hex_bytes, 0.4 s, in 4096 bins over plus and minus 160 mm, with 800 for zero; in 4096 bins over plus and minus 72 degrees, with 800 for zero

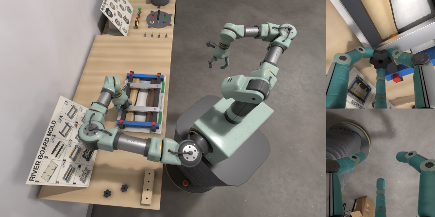R 329 832 712, 0 100 0, 91 1 40, 64, tips 0 -40 147, 35 20 147, -35 20 146. L -256 905 454, 0 100 0, 100 0 -4, 28, tips 0 22 146, 19 -11 146, -20 -11 146. Base. Camera 1002, -1 90 43, 100 1 0

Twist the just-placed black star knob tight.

8008008008008008008CC8008008008008008008008008008007FF80F7FE7FE8B3EA180071A7536F38A26F290E8936F0800800800
